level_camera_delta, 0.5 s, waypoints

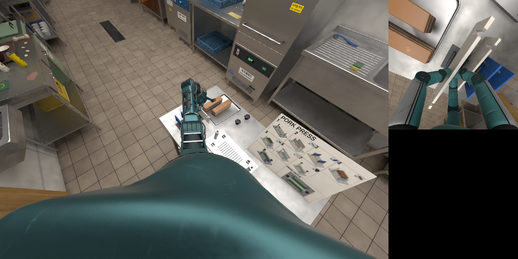R 30 702 550, 0 100 0, -80 0 -60, 0, tips 0 -13 152, 5 3 151, -5 3 150. Base. Camera 810, 0 88 48, 100 0 0

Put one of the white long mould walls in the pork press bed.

R540470490500500500535t500530480i468481468m531483470 B500500500
